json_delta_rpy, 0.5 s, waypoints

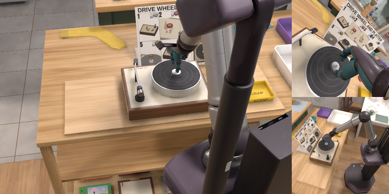R 566 -160 172, -1 0 -100, 92 -39 -1, 41, tips 15 19 124, 24 75 125, 6 74 125, -10 40 66, -21 39 59. Base. Camera -392 533 1112, 63 -36 -69, -50 -87 0

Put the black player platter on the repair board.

{"arm": {"position": {"x": -0.9, "y": -2.1, "z": -33.5}, "grip": 0.43, "thumb": {"thumb_x": 0.0, "thumb_y": 0.1, "thumb_z": 0.0}, "index": {"index_x": -0.2, "index_y": 0.8, "index_z": 0.3}, "middle": {"middle_x": 0.0, "middle_y": -0.1, "middle_z": 0.0}, "ring": {"ring_x": 0.0, "ring_y": 0.1, "ring_z": -0.4}, "little": {"little_x": 0.4, "little_y": -0.3, "little_z": -0.5}}, "base": {"forward": 0.1, "left": -0.1, "turn_left": 0.0}}
